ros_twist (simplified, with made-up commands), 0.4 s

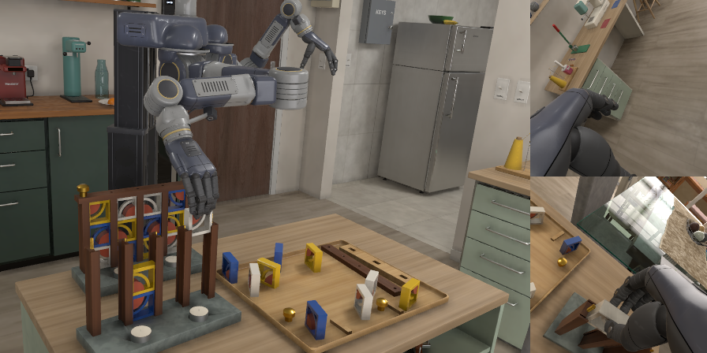R 206 -567 233, 1 2 -100, 73 -68 0, 15, tips 16 35 124, 22 65 125, 4 65 123, -12 78 122, -25 83 109. L 430 383 444, 0 0 -100, -100 0 0, 96, tips 15 12 123, 21 -106 124, 4 -106 125, -13 -107 122, -28 -104 102. Base. Camera 402 -1561 604, -6 96 -28, 99 9 7

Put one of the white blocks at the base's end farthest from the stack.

right_twist: {linear: {x: 0.000, y: -0.002, z: -0.125}, angular: {x: 0.00, y: 0.00, z: 0.00}}
right_gripper: {position: 0.000}
right_thumb: {thumb_x: 0.000, thumb_y: 0.000, thumb_z: 0.000}
right_index: {index_x: 0.000, index_y: 0.000, index_z: 0.000}
right_middle: {middle_x: 0.000, middle_y: 0.000, middle_z: 0.000}
right_ring: {ring_x: 0.000, ring_y: 0.000, ring_z: 0.000}
right_little: {little_x: 0.000, little_y: 0.000, little_z: 0.000}
left_twist: {linear: {x: 0.000, y: 0.000, z: 0.000}, angular: {x: 0.00, y: 0.00, z: 0.00}}
left_gripper: {position: 0.096}
left_thumb: {thumb_x: 0.000, thumb_y: 0.000, thumb_z: 0.000}
left_index: {index_x: 0.000, index_y: 0.000, index_z: 0.000}
left_middle: {middle_x: 0.000, middle_y: 0.000, middle_z: 0.000}
left_ring: {ring_x: 0.000, ring_y: 0.000, ring_z: 0.000}
left_little: {little_x: 0.000, little_y: 0.000, little_z: 0.000}
cmd_vel: {linear: {x: 0.000, y: 0.000}, angular: {z: 0.000}}
